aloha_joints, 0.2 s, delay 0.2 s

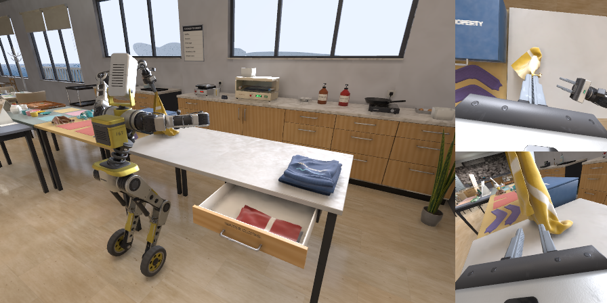R joints 92 48 -109 117 -128 -4 30, 444 12 979, 31 93 -21, 95 -32 0, 31. L joints 146 35 -112 84 -62 89 35, 477 179 1216, 39 -3 -92, -17 -98 -4, 2. Torso joints 350. Base. Camera -861 -1248 1448, 81 46 -37, 50 -87 1
[2.545, 0.603, -1.956, 1.469, -1.085, 1.558, 0.607, 0.02, 1.604, 0.842, -1.895, 2.037, -2.229, -0.074, 0.528, 0.28, 0.350, 0.000, 0.000, 0.000]

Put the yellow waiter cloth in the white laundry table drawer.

[2.545, 0.602, -1.956, 1.468, -1.084, 1.558, 0.608, 0.00, 1.937, 0.566, -2.331, 1.737, -2.368, -0.588, 0.839, 0.33, 0.350, 0.000, 0.000, 0.000]
